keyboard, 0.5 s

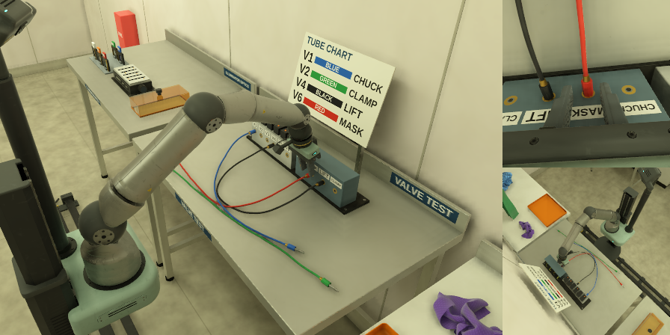R 184 819 1171, 22 97 14, -54 0 84, 32. Base. Camera 907, 0 57 82, 100 0 0

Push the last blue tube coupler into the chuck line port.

> a37 r38 s69 e18
